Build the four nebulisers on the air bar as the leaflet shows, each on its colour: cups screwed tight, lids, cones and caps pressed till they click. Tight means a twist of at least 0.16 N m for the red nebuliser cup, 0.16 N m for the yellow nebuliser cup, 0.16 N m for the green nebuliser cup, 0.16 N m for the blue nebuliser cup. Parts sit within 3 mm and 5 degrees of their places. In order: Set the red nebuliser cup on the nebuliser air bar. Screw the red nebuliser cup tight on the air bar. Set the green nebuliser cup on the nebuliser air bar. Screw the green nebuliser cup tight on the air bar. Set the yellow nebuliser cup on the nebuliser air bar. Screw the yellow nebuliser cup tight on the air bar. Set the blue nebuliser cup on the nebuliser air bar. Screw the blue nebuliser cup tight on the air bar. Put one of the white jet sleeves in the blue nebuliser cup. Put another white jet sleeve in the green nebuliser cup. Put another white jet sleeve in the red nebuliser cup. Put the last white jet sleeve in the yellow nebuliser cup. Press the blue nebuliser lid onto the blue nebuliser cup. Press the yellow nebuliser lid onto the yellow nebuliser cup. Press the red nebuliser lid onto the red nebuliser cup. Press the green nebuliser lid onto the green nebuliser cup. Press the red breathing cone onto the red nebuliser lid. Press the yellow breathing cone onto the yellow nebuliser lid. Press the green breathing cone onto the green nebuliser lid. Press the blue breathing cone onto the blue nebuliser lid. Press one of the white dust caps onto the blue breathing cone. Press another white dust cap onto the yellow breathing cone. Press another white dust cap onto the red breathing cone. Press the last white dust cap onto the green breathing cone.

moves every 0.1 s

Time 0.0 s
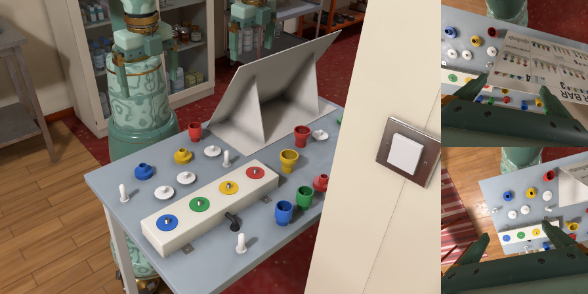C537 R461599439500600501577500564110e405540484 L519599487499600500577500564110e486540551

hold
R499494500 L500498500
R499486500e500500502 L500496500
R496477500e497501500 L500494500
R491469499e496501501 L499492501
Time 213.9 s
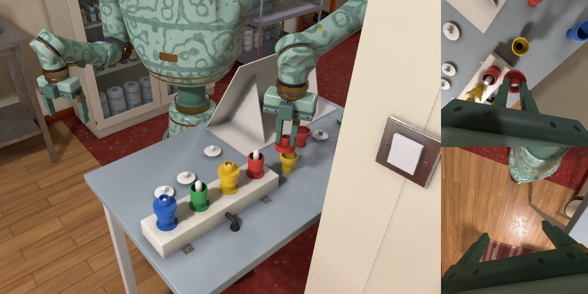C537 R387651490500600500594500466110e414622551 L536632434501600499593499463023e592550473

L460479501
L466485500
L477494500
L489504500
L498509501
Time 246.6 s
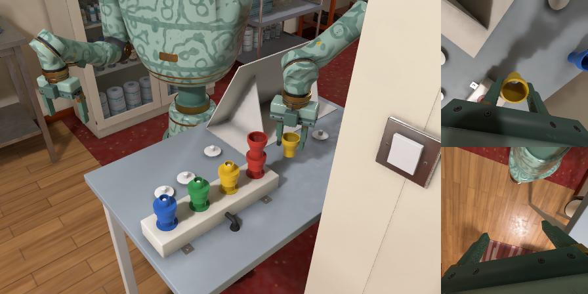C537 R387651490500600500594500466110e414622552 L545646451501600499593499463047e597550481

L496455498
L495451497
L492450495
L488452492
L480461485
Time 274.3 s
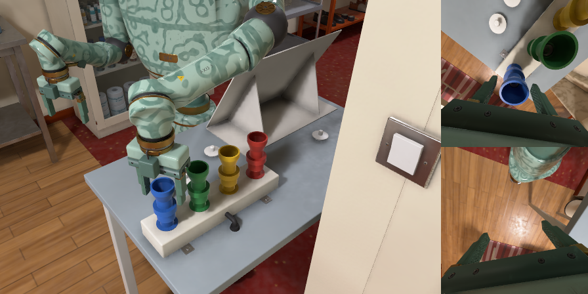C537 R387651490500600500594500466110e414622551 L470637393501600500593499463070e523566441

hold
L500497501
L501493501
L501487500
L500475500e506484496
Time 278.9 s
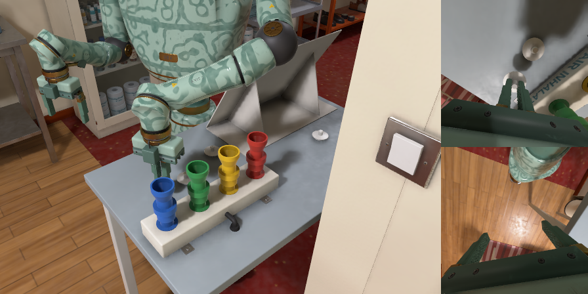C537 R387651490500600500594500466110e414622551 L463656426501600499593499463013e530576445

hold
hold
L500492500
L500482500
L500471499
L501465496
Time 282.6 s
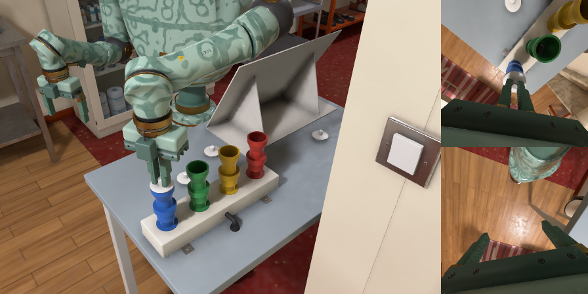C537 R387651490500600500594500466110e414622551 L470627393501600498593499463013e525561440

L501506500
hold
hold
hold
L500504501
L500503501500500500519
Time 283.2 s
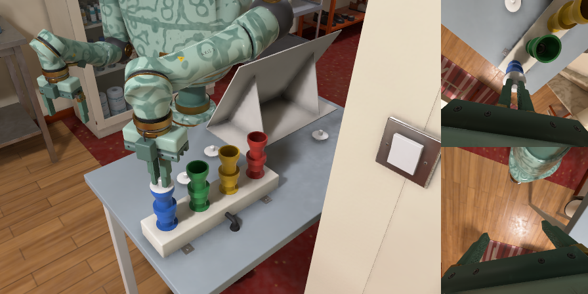C537 R387651490500600500594500466110e414622551 L470627393501600499593499463013e525561440

hold
L500502500
L501501500
L501500500
L501493500
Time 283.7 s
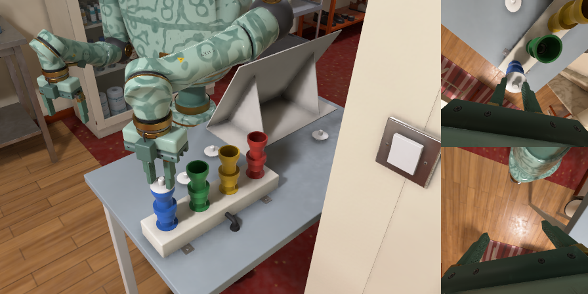C537 R387651490500600500594500466110e414622551 L470627393501600499593499463032e525561440

L501485501e504488498
L501476509
L502473519
L505489532
L507510543
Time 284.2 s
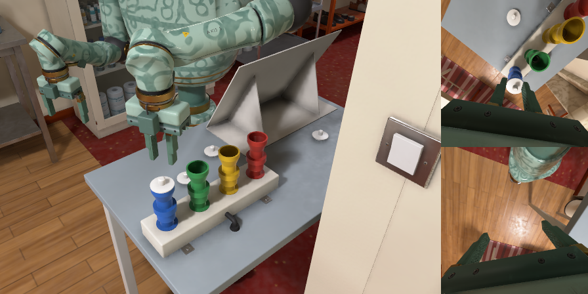C537 R387651490500600500594500466110e413621552 L471619403500600498593499463032e533555439

L507522547
L507525547
L506526547
L506526546
L507526544
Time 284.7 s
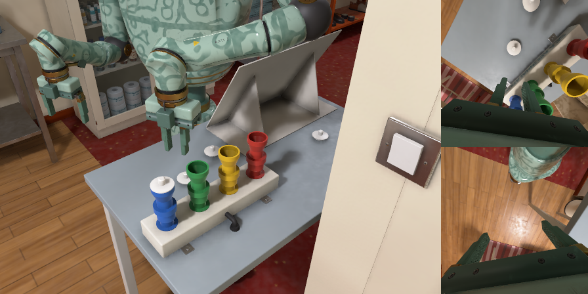C537 R387651490500600500594500466110e413621552 L475633427500600497593499463032e544561442

L506525540501500500500
L505523533
L503520524
L502517513
L501513505
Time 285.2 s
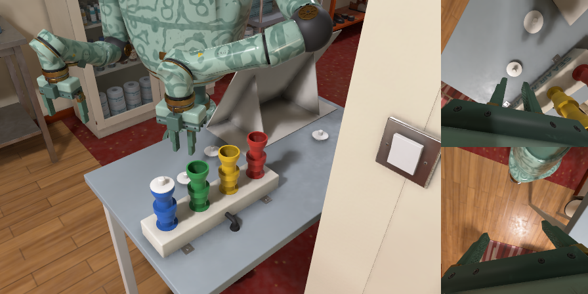C537 R387651490500600500594500466110e413621552 L476644440500600498593499463032e546568444

L500509501
L500505500
L500502500
L500501500
hold
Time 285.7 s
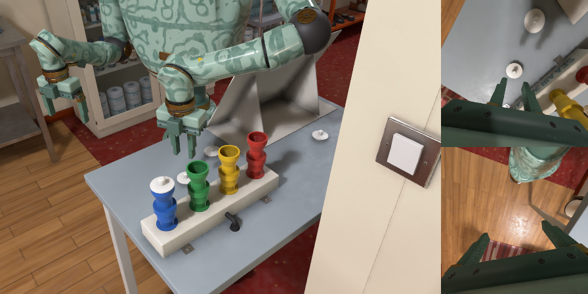C537 R387651490500600500594500466110e413621552 L476647440500600498593499463032e546569445

hold
hold
L500506500
L500514500
L500519500
L500522500
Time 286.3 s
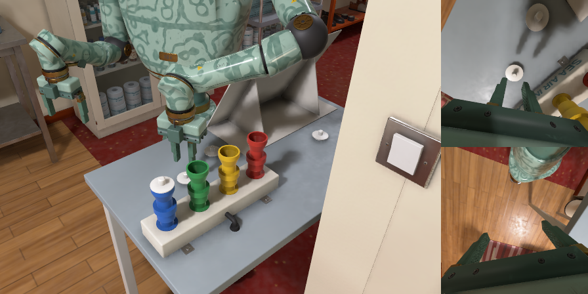C537 R387651490500600500594500466110e413621552 L476653440501600499593499463032e545572446

L500524501
L500523501
L500519500
L500514500
L500508500
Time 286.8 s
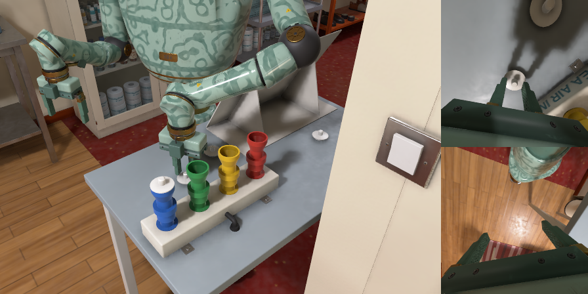C537 R387651490500600500594500466110e413621552 L476663440501600499593499463032e543579448

L500504500
hold
hold
L500500501500500500475
hold
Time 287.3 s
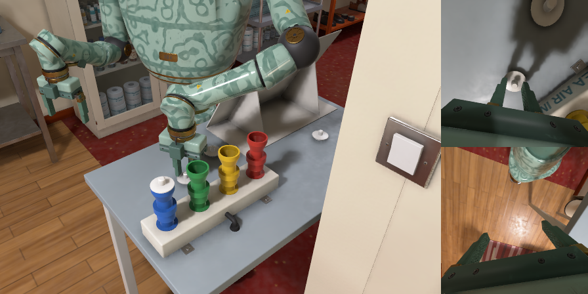C537 R387651490500600500594500466110e413621552 L476664440500600499593499463016e542579448

hold
hold
L501498500
L501493500
L500488500
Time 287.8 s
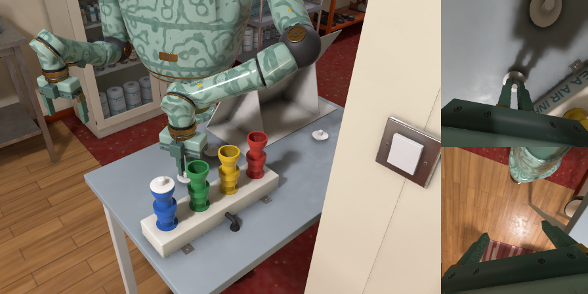C537 R387651490500600500594500466110e413621552 L476662440500600498593499463013e543579448

L499481500
L500478500
L500485501
hold
hold
hold
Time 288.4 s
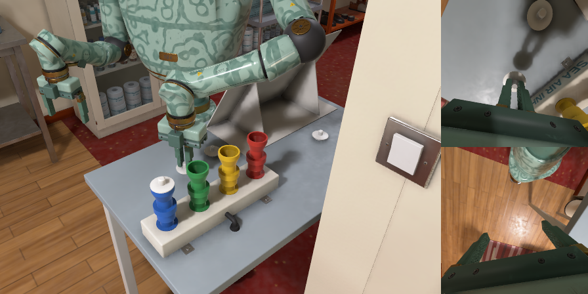C537 R387651490500600500594500466110e413621552 L476656440500600499593499463013e544575447

L500492500
L501482499
L502472498
L504465498
L509460495
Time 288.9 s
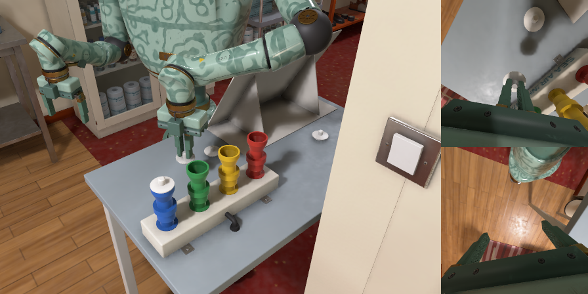C537 R387651490500600500594500466110e413621552 L477645439500600498593499463013e547569445

L514458490
L521462485
L527468481
L530471478
L532472477
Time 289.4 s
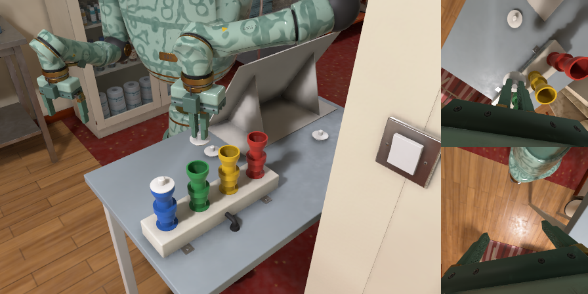C537 R387651490500600500594500466110e413621552 L489625431500600498593499463013e560556446

L531474478
L528477480
L524484482
L520492485
L511501492
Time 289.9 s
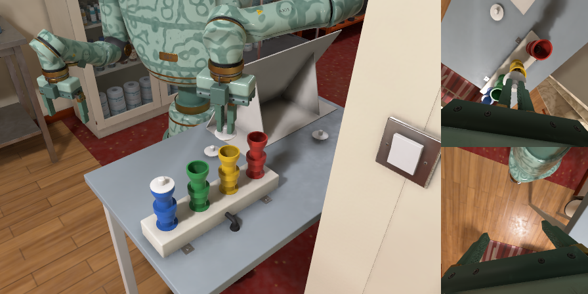C537 R387651490500600500594500466110e413621552 L504615421500600499593499463013e570551451

L504508497
L500508500
L499505501
L500502501
hold
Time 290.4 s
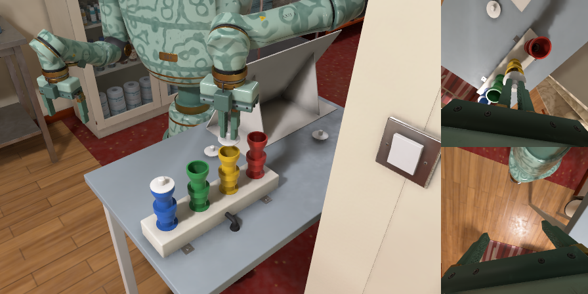C537 R387651490500600500594500466110e413621552 L504618420501600499593499463013e570552451

L500500500
hold
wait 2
L500506501
L499512502
L499514501
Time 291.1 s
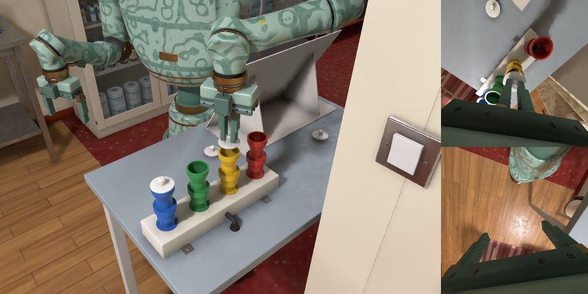C537 R387651490500600500594500466110e413621552 L504621420501600499593499463013e569553451

L500514500
L501511500
L501508501
L500506501
L500504500
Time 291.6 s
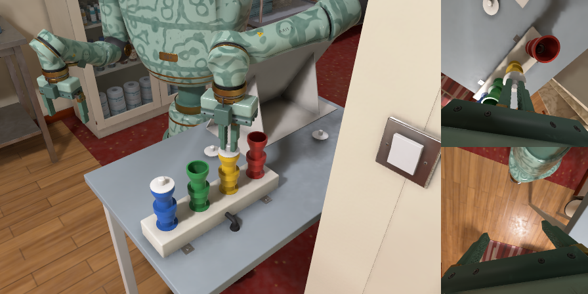C537 R387651490500600500594500466110e413621552 L504627420501600499593499463013e569556451

L500505500
L500506500
L500506500
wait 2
L500504501
L500503501500500500519
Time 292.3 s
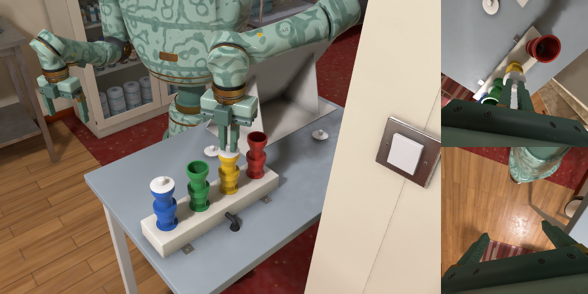C537 R387651490500600500594500466110e413621552 L504627420501600498593499463013e569556451

L500502501
L500501500
hold
L500498500
L500492500
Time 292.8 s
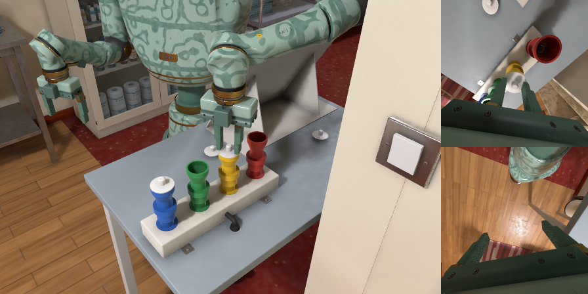C537 R387651490500600500594500466110e413621552 L504627420501600499593499463032e569556451

L501485501
L508477508
L516474516
L526483526501500500500
L534497533
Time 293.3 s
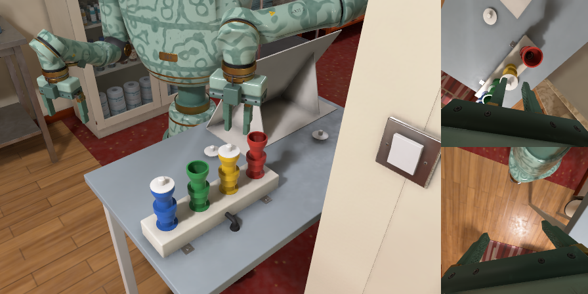C537 R387651490500600500594500466110e413621552 L511617427501600498593499463032e577551456

L538506537
L538511538
L537513537
L537514536
L537514535
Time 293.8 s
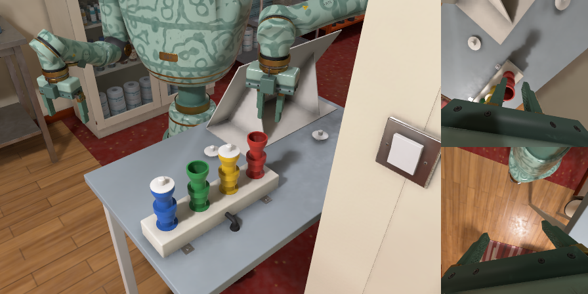C537 R387651490501600500594500466110e413621552 L531623446501600499593499463032e595549476

L537515536
L537514536
L537514536e517485546
L537513535
L536513534
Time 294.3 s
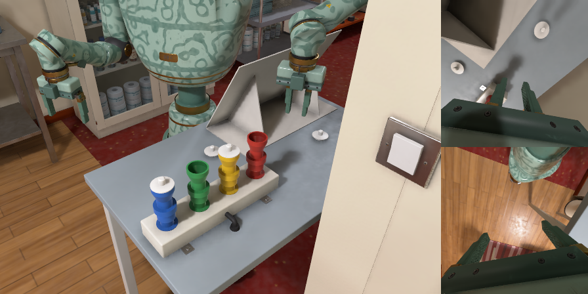C537 R387651490500600500594500466110e414622551 L551631465501600499593499463032e604541501

L537514536
L536515535500500500500e503483542
L535515533
L533515531
L527514526
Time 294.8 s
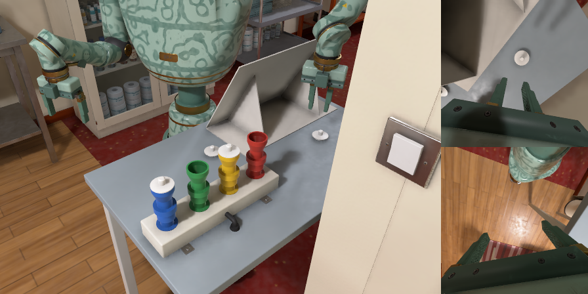C537 R387651490500600500594500466110e414622551 L570640484500600499593499462032e605532521

L520514520
L512513511
L504511503e501509499
L500508500e501509497
L500505500
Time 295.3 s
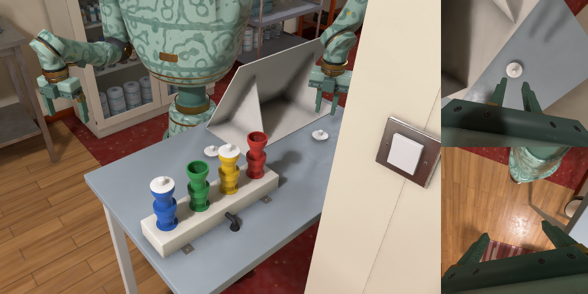C537 R387651490500600500594500466110e414622551 L576647489501600500593499462032e605533522

L500503501
hold
hold
hold
L499506500
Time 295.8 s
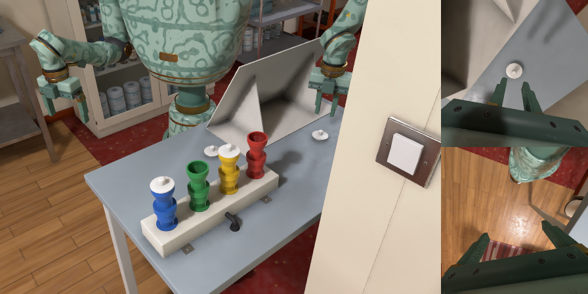C537 R387651490500600500594500466110e414622551 L576648490501600500593499462032e605534522

L499514500500499500500e502507486
L499519501e501510477
L499522501e500513473
L500524501e499514471
L500524501e498514470
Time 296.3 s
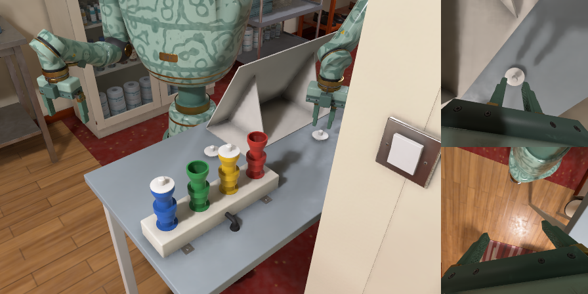C537 R387651490500600500594500466110e414622551 L576660490501600499593499463032e605540509

L500519501e497512476
L500513500e497509482
L500508501
L500504500
L500502500
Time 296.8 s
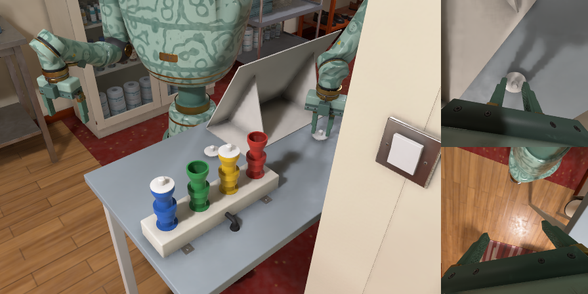C537 R387651490500600500594500466110e414622551 L576665490501600499593499463032e604544501

hold
hold
L500499500500500500475
hold
hold
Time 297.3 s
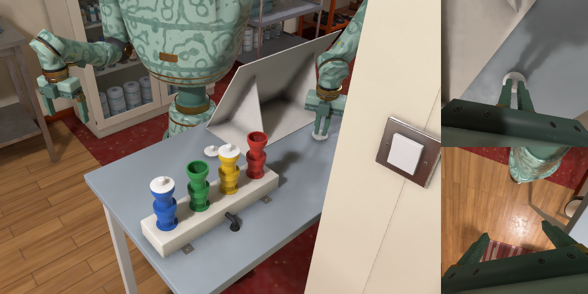C537 R387651490500600500594500466110e414622551 L576665490501600499593499463013e604544501

hold
L500499500
L500494500
L500488500e501489506
L500481500e501484509
L500478500e501480510
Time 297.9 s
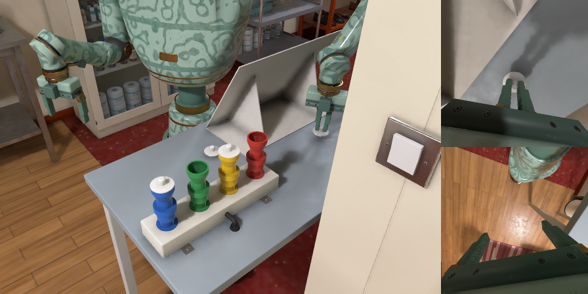C537 R387651490500600500594500466110e414622551 L576661490501600499593499463013e605540504

L500485500e500488507
Le500496503
L500500499
hold
hold
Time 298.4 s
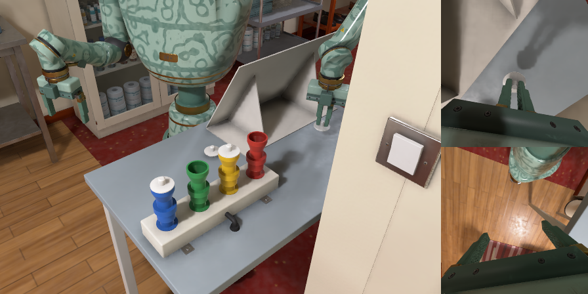C537 R387651490500600500594500466110e414622551 L576657490500600500593499463013e605537505

hold
L497492498
L493483493
L486477486
L478475478
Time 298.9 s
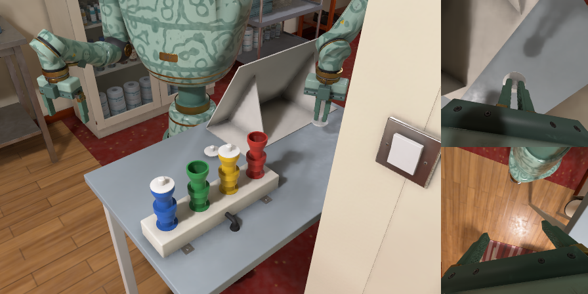C537 R387651490500600500594500466110e414622551 L571649485500600499593499464013e605533507

L472475472
L468475468e500506491
L466476466e499513486
L465476465
L465477465
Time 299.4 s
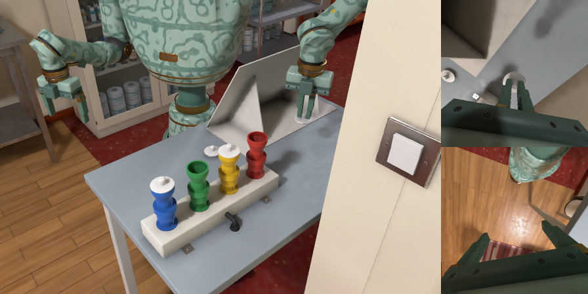C537 R387651490500600500594500466110e413622552 L554636467501600500593499464013e604537501

L466477466
L466477466
L465476465
L466476465
L466477466
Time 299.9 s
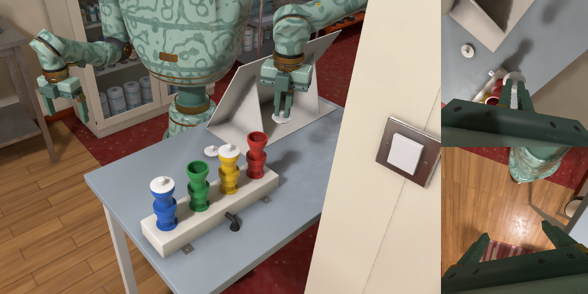C537 R387651490500600500594500466110e413622552 L536623449500600499593499464013e599546484

L467479467
L469481469
L474485473e479506471
L480492479e483502478
L488501488
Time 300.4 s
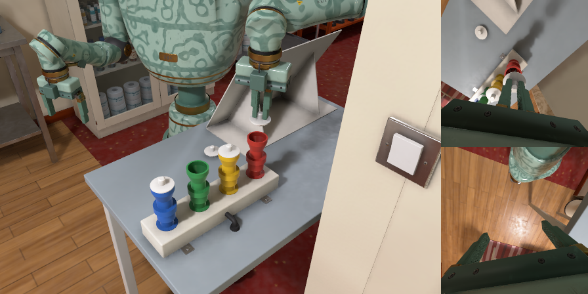C537 R387651490500600500594500466110e413622551 L522615434500600499593499464013e588551467

L495508496
L500509500
L501505501
hold
L500501501
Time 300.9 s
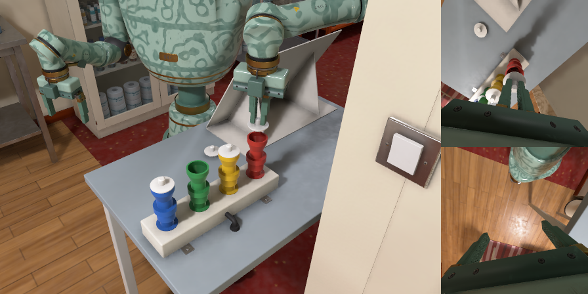C537 R387651490500600500594500466110e413622552 L521618434500600499593499464013e587553466

hold
L500500500
hold
hold
L500506501500501500500
L500513502
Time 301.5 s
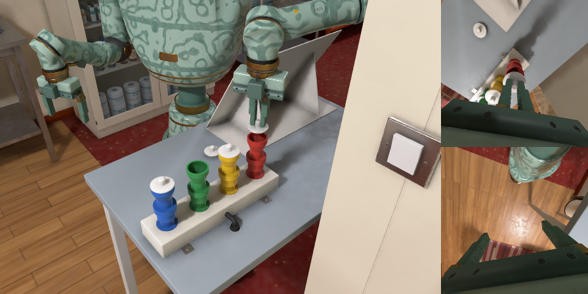C537 R387651490500600500594500466110e413622552 L521620434500600499593499463013e586553466

L500515502
L500514501
L500511500
L500508500499500500500
L500506501
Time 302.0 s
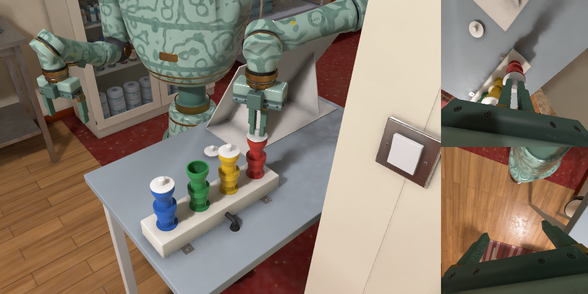C537 R387651490500600500594500466110e413622552 L521627434501600499593499463013e586556465

L500506500
L500505500
L500506500
L500506500
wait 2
L500504500
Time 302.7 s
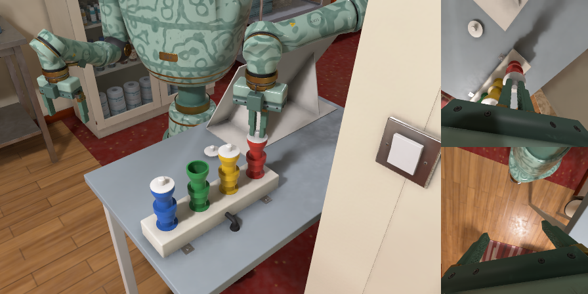C537 R387651490500600500594500466110e413622552 L521627434501600498593499463013e586556466

L500503500501500500519
L500502500
hold
hold
L500499501
L500493500
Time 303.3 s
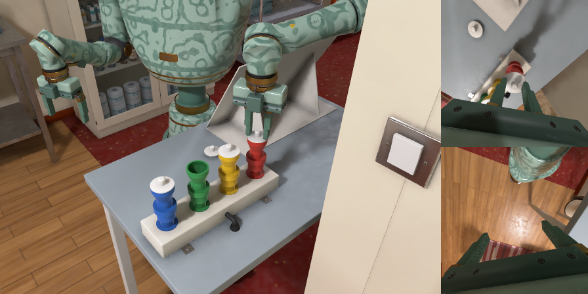C537 R387651490500600500594500466110e413622552 L521628434501600499593499463032e586556465

L500487500
L499486500
L500488500
L500493500
hold
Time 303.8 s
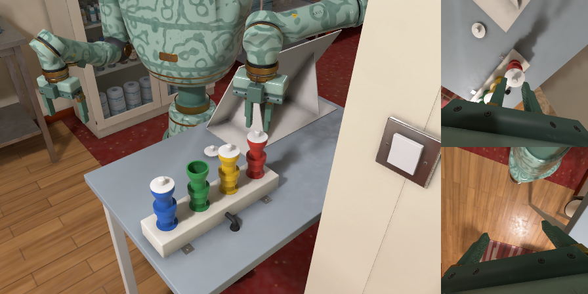C537 R387651490500600500594500466110e413622552 L521622434500600499593499463032e586554466

hold
hold
R500503500e502503499 L500499500
R500507500e502507499 Le501504500
R500512501e502512499 L500499500e502507500
R500515501e502516499 Le502509500
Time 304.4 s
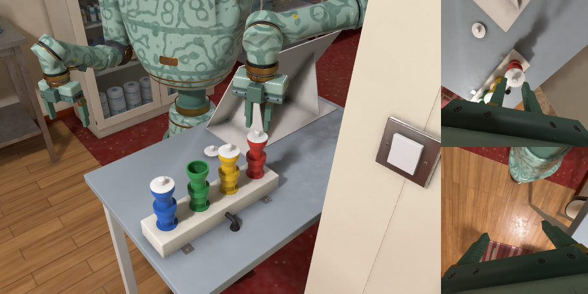C537 R387655490500600500594500466110e414624551 L521622434501600499593499463032e587556466

R500517500e502518499 Le502511500
R500516500e501518498 Le502512500
R500515500e501516499 L500500500e502511499
R500512500e501513499 Le501509499
R500508500e500509499 L500501501
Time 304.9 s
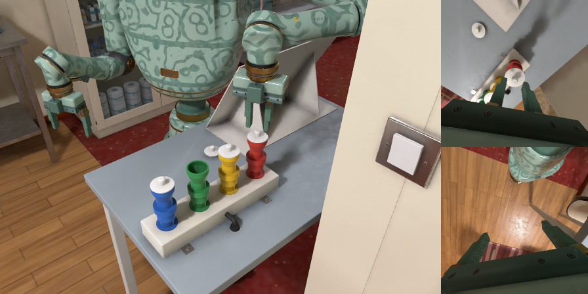C537 R387663490500600500594500466110e415633551 L521622434500600499593499463032e588562465

hold
hold
hold
L500500500
hold
hold
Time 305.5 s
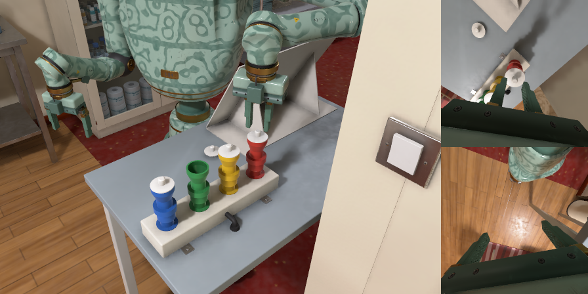C537 R387663490500600500594500466110e414634551 L521622434501600499593499463032e588562465

Le501496500
L499500501e501491499
Le500487498
Le499489498
Le499488498
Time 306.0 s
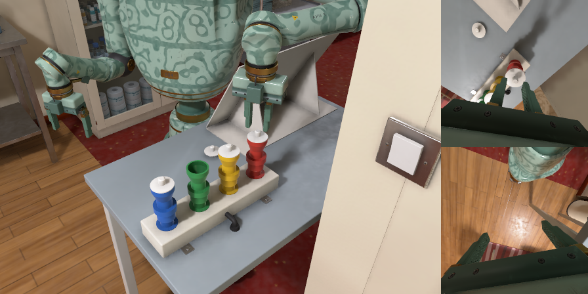C537 R387663490500600500594500466110e414634551 L521622434501600499593499463032e587558464

L500500501500500501500e499488499
Le499488499
L499500500e497487497
Le497486496
Le497486498
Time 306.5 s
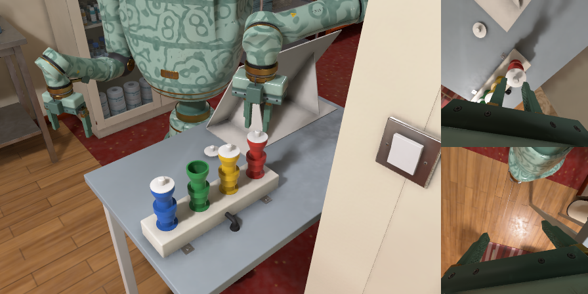C537 R387663490500600500594500466110e414634551 L521622434500600499593499463032e586551463

Re502500499 Le497488499
hold
L500500501
hold
hold
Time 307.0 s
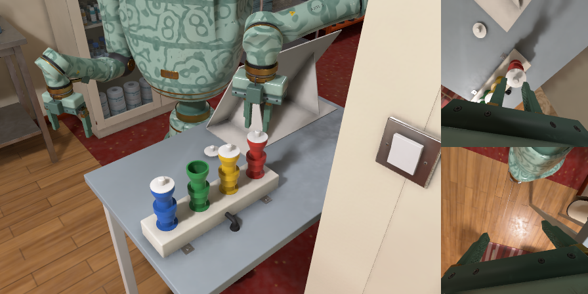C537 R387663490500600500594500466110e415634551 L521622434500600499593499463032e586548463

L498491501500499500500
L495483502500498500500e500499500
L483485506500498500500
L471493510500497500500
L462506513500496500500
